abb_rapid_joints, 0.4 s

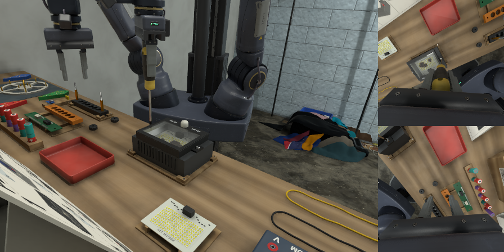R joints 25 15 41 96 -29 80 -23, 424 -229 973, 0 0 -100, 72 -70 -1, 39. L joints -41 29 -5 78 -13 84 -12, 432 4 1018, 0 -1 -100, -77 -63 0, 33. Torso joints 405. Base. Camera 978 285 1163, -86 -27 -43, -32 94 5
T_ROB_R: MoveAbsJ [25.0,15.1,41.4,95.7,-29.5,80.4,-23.1], vmax, fine, tool0;
T_ROB_R: g_MoveTo 39.2;
T_ROB_L: MoveAbsJ [-40.6,29.5,-5.2,77.8,-13.4,84.4,-12.4], vmax, fine, tool0;
T_ROB_L: g_MoveTo 32.8;
Set_torso [404.6];
Set_base [0.0,0.0,0.0];

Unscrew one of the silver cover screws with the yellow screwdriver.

T_ROB_R: MoveAbsJ [25.1,15.1,41.4,95.7,-29.4,80.4,-23.1], vmax, fine, tool0;
T_ROB_L: MoveAbsJ [-41.0,29.6,-5.6,77.0,-13.4,85.6,-10.3], vmax, fine, tool0;
T_ROB_L: g_MoveTo 0.0;
